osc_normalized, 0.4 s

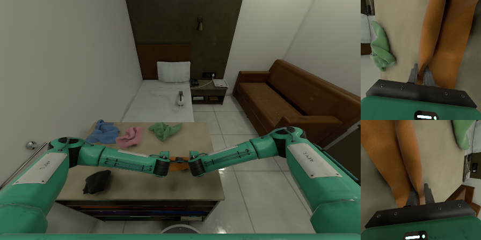R 539 -77 824, 63 0 -78, 78 -1 63, 18. L 537 87 824, 63 0 -78, -78 0 -63, 16. Base. Head 0 42. Camera 139 0 1520, 74 0 -67, 0 -100 0

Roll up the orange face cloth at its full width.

[-0.013, 0.001, 0.008, -0.006, 0.361, 0.000, 0.48, -0.010, -0.001, 0.002, 0.001, 0.348, -0.002, 0.48, 0.000, 0.000, 0.000, 0.000, 0.000]
